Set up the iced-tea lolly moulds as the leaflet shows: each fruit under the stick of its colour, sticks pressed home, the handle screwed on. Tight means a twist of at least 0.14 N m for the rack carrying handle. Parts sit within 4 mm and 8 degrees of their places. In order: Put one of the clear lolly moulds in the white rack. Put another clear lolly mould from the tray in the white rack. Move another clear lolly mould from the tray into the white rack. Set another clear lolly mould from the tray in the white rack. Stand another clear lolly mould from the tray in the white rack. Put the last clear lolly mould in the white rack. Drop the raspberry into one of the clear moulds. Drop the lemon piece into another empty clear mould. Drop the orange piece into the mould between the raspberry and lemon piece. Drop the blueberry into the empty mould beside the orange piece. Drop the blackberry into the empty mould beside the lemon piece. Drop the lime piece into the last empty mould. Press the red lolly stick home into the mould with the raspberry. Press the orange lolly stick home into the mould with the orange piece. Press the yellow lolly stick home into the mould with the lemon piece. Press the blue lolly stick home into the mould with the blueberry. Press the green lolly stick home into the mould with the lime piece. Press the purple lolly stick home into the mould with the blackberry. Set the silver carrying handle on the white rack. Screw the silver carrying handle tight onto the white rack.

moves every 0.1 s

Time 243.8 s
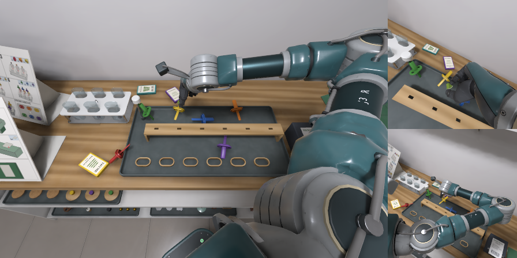C555 R484611359471596495497505600004t515532625i516558626m507544568r490542560l479540555e580547323 E466554

R453497495501497506500
R453497493501496506500
R453497492501496506500
R453497491501497506500
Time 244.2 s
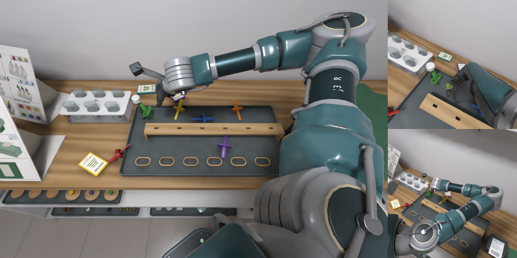C555 R462610357462592494491503600004t515532625i516558626m507544568r490542560l479540555e561545333 E466554

R453497491501497505500
R453498492501497505500e462497512
R454497494500497506500e463499510
R455497495501497506500e466503508
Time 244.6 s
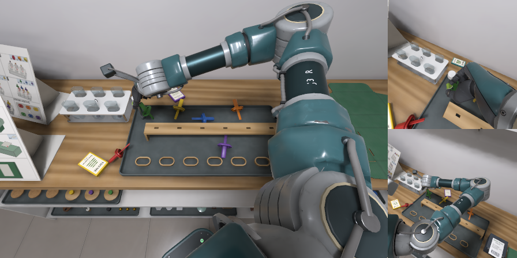C555 R445609354457590493487502599004t515532625i516558626m507544568r490542560l479540555e549544337 E466554

R457499496501497506500e466505506
R457502498502497504500
R455501501502497502500
R454502502503497501500
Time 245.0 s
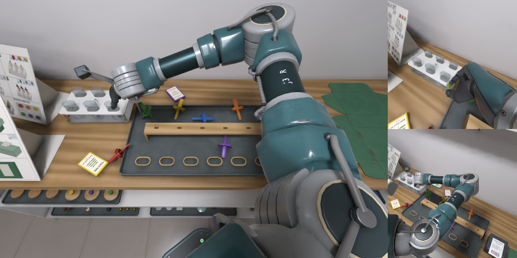C555 R426609354452588492483499599004t515532625i516558626m507544568r490542560l479540555e534545339 E466554

R454502501503497502500
R453502501503497502500
R452502501503497502500
R452501500503497502500t500507498
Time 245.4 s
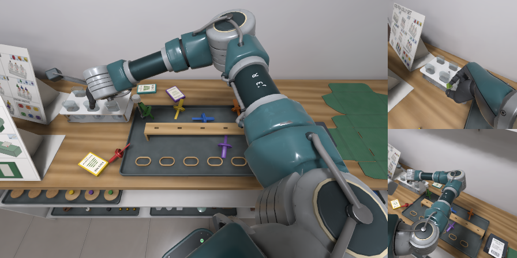C555 R406610356451587493478495597004t515532625i516558626m507544568r490542560l479540555e516548338 E466554

R453499500503497501500t500508498i501493498l500500499
R455499501503497501500m500500499
R457500503503497502500t501507498
R462501513504498501500r500500499
